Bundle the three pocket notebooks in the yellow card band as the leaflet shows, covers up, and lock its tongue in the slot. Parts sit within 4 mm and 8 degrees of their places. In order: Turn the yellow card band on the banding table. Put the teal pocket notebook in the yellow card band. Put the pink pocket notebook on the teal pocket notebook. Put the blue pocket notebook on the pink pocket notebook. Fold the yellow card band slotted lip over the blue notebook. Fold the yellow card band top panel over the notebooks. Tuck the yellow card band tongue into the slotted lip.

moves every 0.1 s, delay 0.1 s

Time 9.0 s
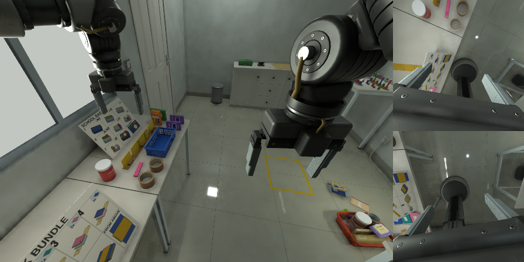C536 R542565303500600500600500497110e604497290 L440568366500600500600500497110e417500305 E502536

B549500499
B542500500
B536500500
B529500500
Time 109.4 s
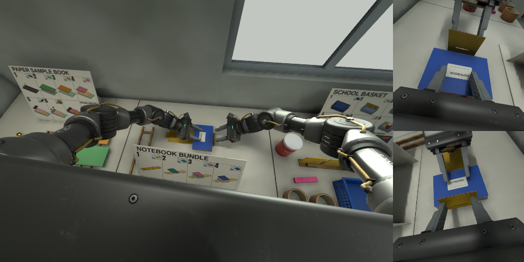C562 R525691345429570507510500599051e602602300 L507698348582556490487500401050e423612318 E509562

R486503502
R488504501
R491505501
R493505501
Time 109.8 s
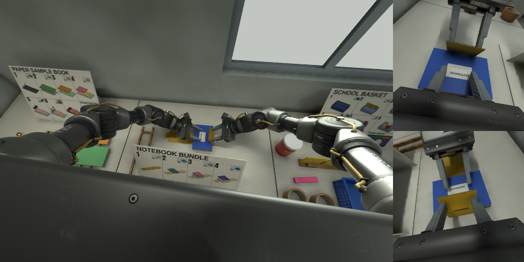C562 R520693346429570507510500599051e598603301 L507698348582556490487500401050e423612317 E509562

R494505500
R495505500
R496505500
R497504500
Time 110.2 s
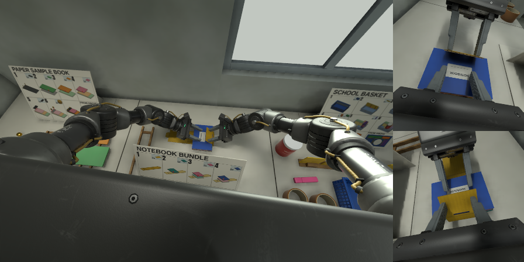C562 R517694346429570507510500599051e595605301 L507698348582556490487500401050e423612318 E509562

R498504500
R498505500
R499505500
R499505500
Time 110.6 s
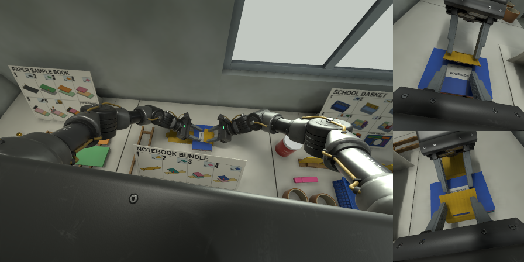C562 R516696346429570507510500599051e593606301 L507698348582556490487500401050e423612318 E509562

R500505500
R500504500
hold
hold
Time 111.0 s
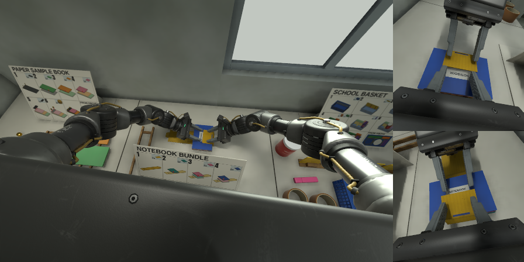C562 R516697346429570507510500599051e592607301 L507698348582556490487500401050e423612318 E509562

hold
R503501501
R505501501
R506501501
R506501501
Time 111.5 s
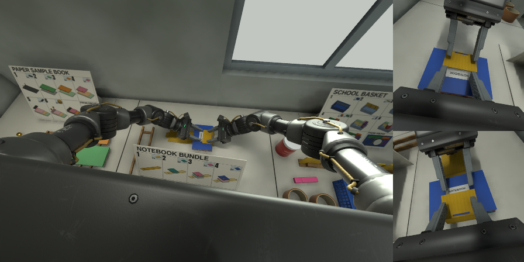C562 R516697346429570507510500600051e592607301 L507698348582556490487500401050e423612318 E509562

R506501500
R506501500
R506501500
R507501500
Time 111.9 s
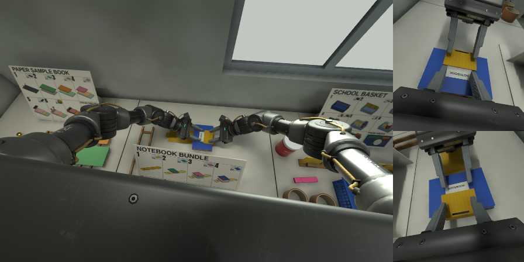C562 R518697346429570507510500600051e593606300 L507698348582556490487500401050e423612318 E509562

R507502500
R507502500
R507502500
R506501500
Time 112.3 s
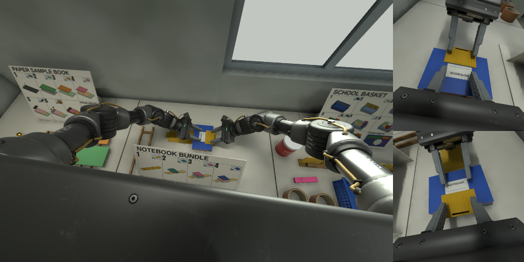C562 R521698346429570507510500600051e595606300 L507698348582556490487500401050e423612318 E509562

R505501500
R505502500
R505502500
R504502500
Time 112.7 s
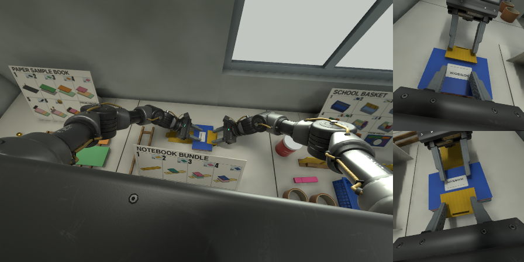C562 R523698346429570507510500600051e596606299 L507698348582556490487500401050e423612318 E509562

R503502500
hold
hold
hold
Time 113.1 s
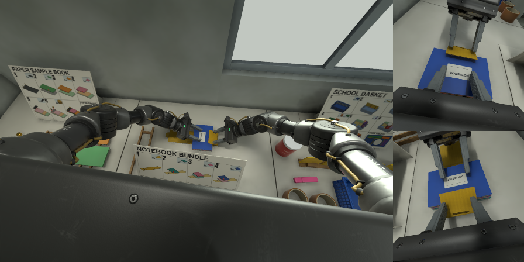C562 R524698346429570507510500600051e597606299 L507698348582556490487500401050e423612318 E509562

R496499501
R493498501
R490498501
R490498501
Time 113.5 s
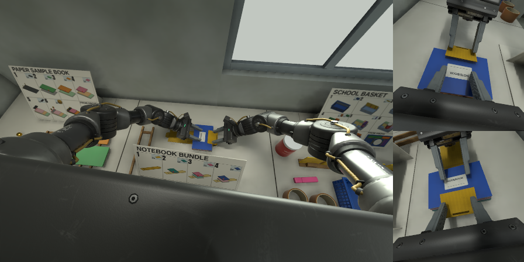C562 R523698346429570507510500599051e596606299 L507698348582556490487500401050e423612318 E509562

R490499501
R492500501
R494500501
R495500501
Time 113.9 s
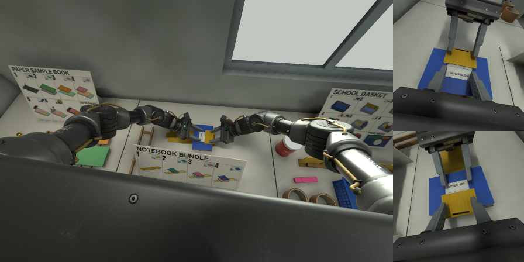C562 R519697346429570507510500599051e594606300 L507698348582556490487500401050e423612318 E509562

R493500502
R492501502500500500540
R494500501500500500540
R498500500500500500540
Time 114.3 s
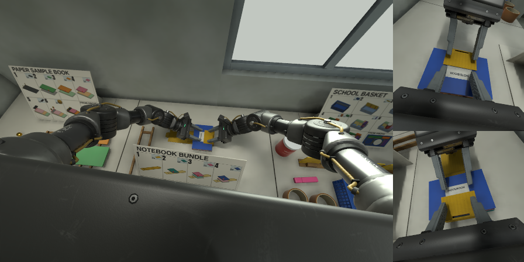C562 R516697347429570507510500599051e592607301 L507698348582556490487500401050e423612318 E509562

R501500500500500500540
hold
hold
hold
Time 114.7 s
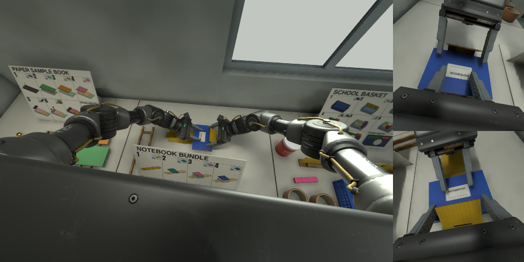C562 R516697347429570507510500599099e592607301 L507698348582556490487500401050e423612318 E509562

hold
R500499500
hold
R500499501
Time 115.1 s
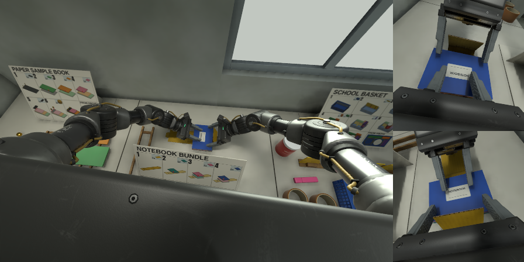C562 R516697346429570507510500599099e592607301 L507698348582556490487500401050e423612317 E509562

R500499501
hold
R500501500
R500503500
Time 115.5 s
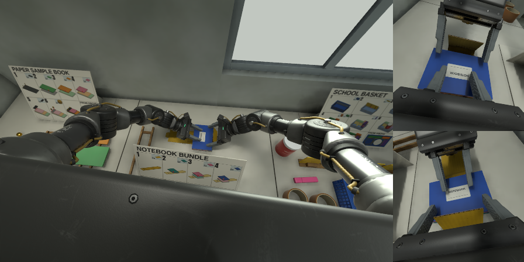C562 R516697347429570507510500599099e592606301 L507698348582556490487500401050e423612317 E509562

R499504500
R499504500
R500503500
R501503500
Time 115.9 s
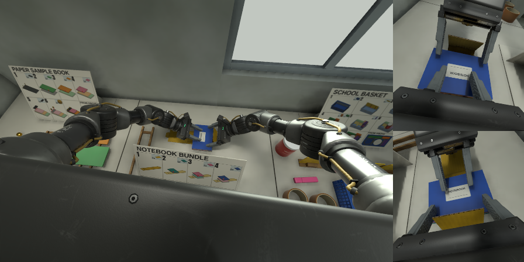C562 R516698347429570507510500599099e591607301 L507698348582556490487500401050e423612317 E509562

hold
hold
R500503500 L499498499500499501500
R499503501 L498493499500498502540
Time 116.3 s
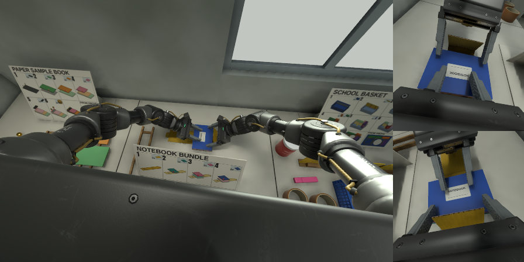C562 R516698347429570507510500599099e591607301 L507698348582556490488500401050e423612318 E509562

L494490500501499505540
L489491502501500510540e484482510
L487492503501500513538
L486493502501500513500
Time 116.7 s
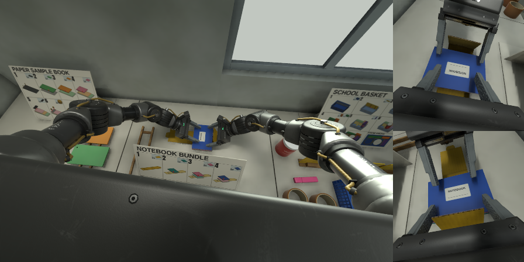C562 R516698347429570507510500599099e590607301 L503694348576564492489500401080e417609319 E509562

L485496502502500514500
L483500502502500516500
L481502502501500517500
L481503503501501517500
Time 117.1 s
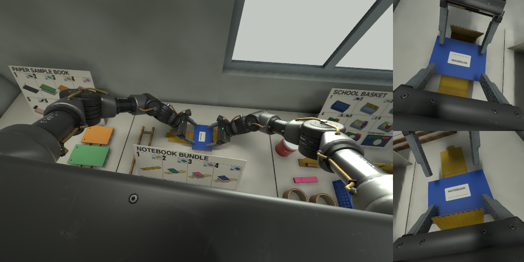C562 R516698347429570507510500600099e590607301 L497693349561579494490500401096e413602324 E509562

L481503503502501517500
L482503502502500517500
L481502502502500517500
L482502502501500517500
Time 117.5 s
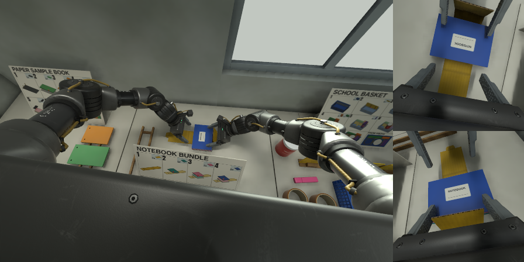C562 R516698347429570507510500600099e590607301 L489694350540592496489500401096e415596328 E509562

L481502503501500517500
L482504503502500516500
L483509503502500515500e521495506
L485515502501500513500
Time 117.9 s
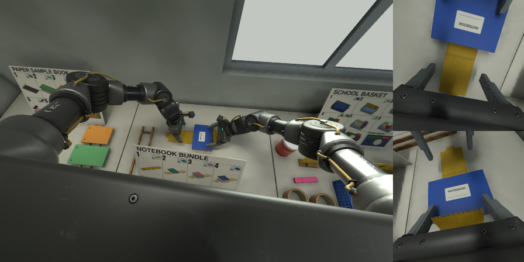C562 R515698347429570507510500600099e590607301 L481696351518598498489500401096e421593331 E509562

L484517503501500513500
L485518501501500512500
L491514501501500507500
L496511500
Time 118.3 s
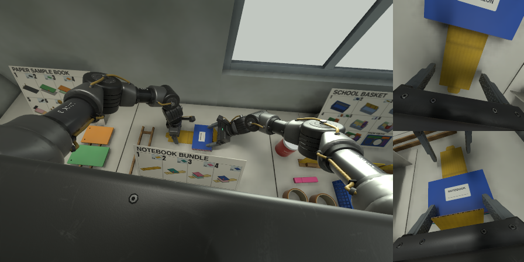C562 R515699347429570507510500600099e590607301 L475703351500600499489499401096e430594331 E509562

hold
L500502500
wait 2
L502503500
L503506500
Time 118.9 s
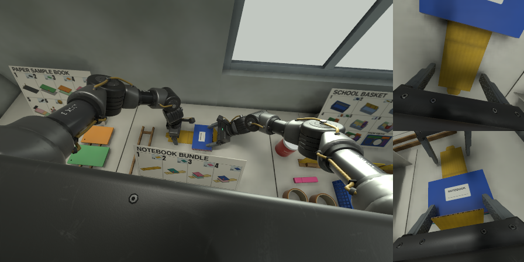C562 R515699347429570507510500600099e590607301 L474705351500600500489500401096e432596331 E509562

L503506500
L501503501
L500502500
L500503500
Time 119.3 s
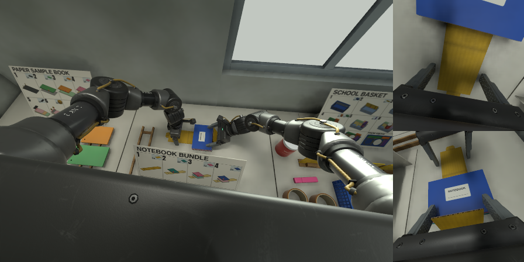C562 R515699347429570507510500599099e590607301 L475706351500600500489500401096e434597330 E509562

hold
hold
L500502500500501500497
hold
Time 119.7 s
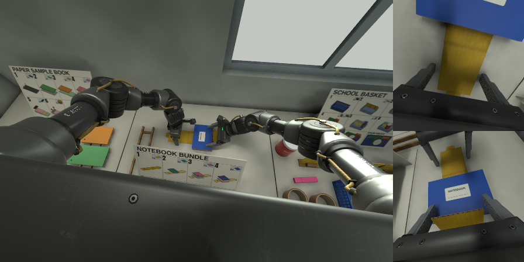C562 R515699347429570507510500599099e590608301 L475707351500600500489500401096e434597330 E509562

L499502500500500500497
L499502500500500500497
L499502500499500500497
hold
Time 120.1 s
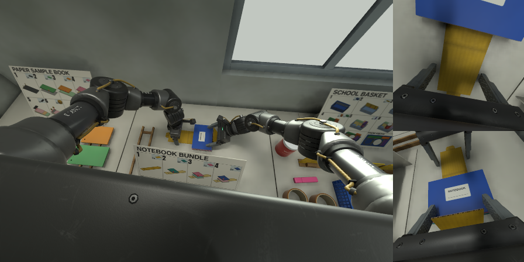C562 R515699347429570507510500599099e590608301 L475707351500600500489500401090e434597330 E509562

L500502500500500500497
hold
L499502500500500500497
hold
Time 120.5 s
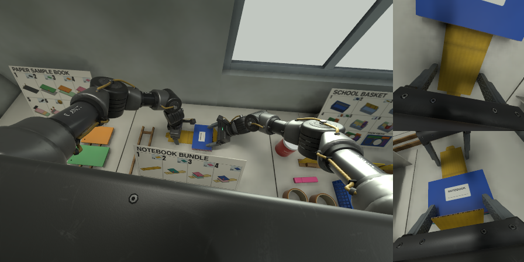C562 R515699347429570507510500599099e590608301 L475706351500600500489500401084e434597330 E509562

L500503500499500500497
hold
L500502500500500500497
hold
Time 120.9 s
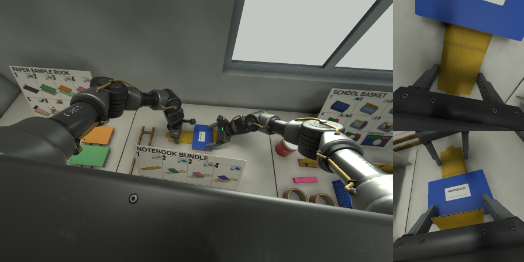C562 R515699347429570507510500599099e590608301 L475706351500600500489500401079e434597330 E509562

R500501501500500500500 L500501501500500500497
hold
L500500501500500500497
R500501500 L500500501500500500497
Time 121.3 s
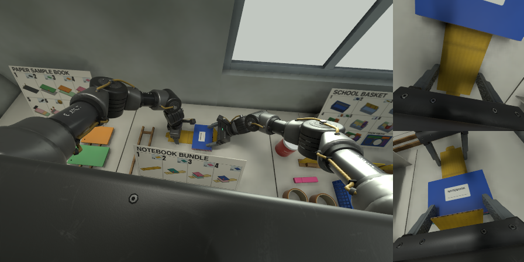C562 R515698347429570507510500599099e590608300 L475707351500600500489500401079e433597330 E509562

L500500501500500500497
L500499501500500501497
L500496501500500503497
L501493500501500504497
L501491500501500506497
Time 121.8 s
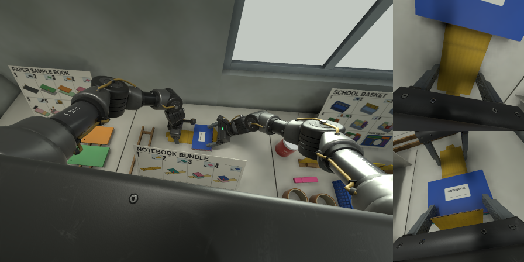C562 R515698347429570507510500599099e590607300 L475706351497600500488500401079e434597330 E509562

L502491499501500508500
L503491499501500508500
L503491499501500508500
L503491500501500507500
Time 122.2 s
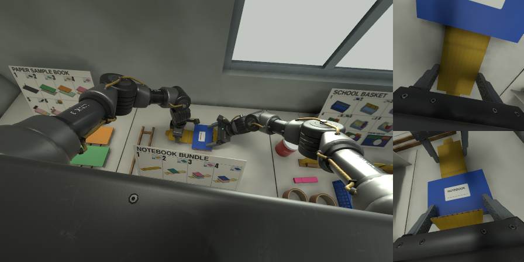C562 R516698347429570507510500599099e590607300 L475702351485599502489500401079e441595331 E509562

L504491500501500507500
L505491500501500508500
L505492500501500508500
L505493499501500508500
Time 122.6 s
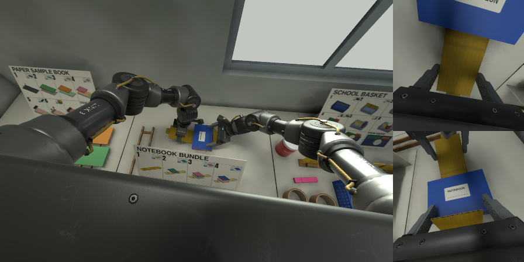C562 R516698347429570507510500599099e590607300 L477698351473596503489500401079e451594331 E509562

L506493499501500508500
L506492499501500507500
L507492499501500507500
L507493500501500508500
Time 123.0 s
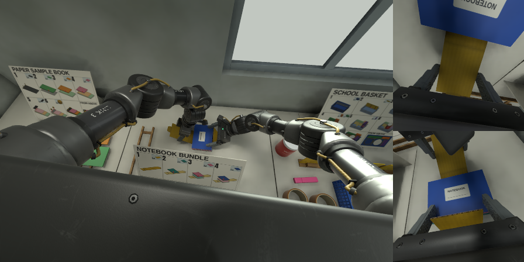C562 R516698347429570507510500599099e590607300 L478695351462592504489500401079e461594328 E509562

L507494499500500507500
L505496499500500503500
hold
hold
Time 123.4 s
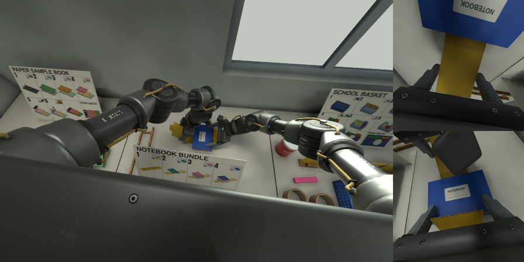C562 R515698347429570507510500599099e590607301 L480693351454589505489500401079e472594324 E509562

L501498500500500498500
L503495500500500497500
L504493500500500497500
L505494500500500497500e494491508
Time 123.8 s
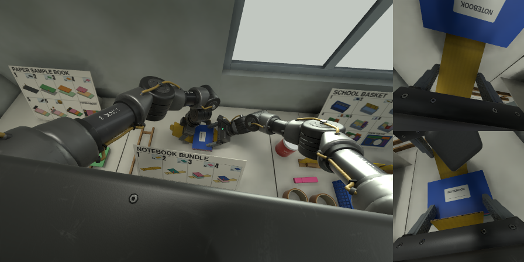C562 R516698347429570507510500599099e590607300 L481692351457590505489500401079e470594325 E509562

L505495500500500497500e495490507
L505495500499500497500e495491506
L506495500499500497500e496491505
L507495499500500497500e497492505
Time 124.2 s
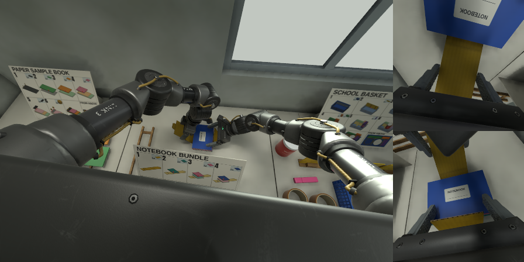C562 R515698347429570507510500599099e590607300 L483690350460592504489500401079e468590328 E509562

L506495500500500497500e497492505
L506496500500500497500e496493504
L504497500e497495503
L502498500500500499500e498497502
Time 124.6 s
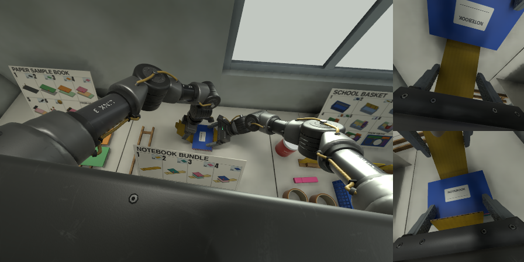C562 R515698347429570507510500599099e590607300 L485688350464593504489500401079e467587330 E509562

hold
hold
L499500500500500500517
hold
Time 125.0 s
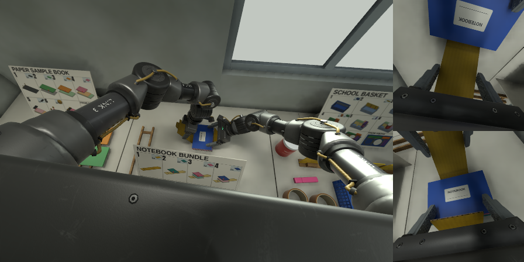C562 R515698347429570507510500599099e590607300 L485688350464593504489500401079e466586330 E509562

hold
hold
hold
hold
L495503501499500493500
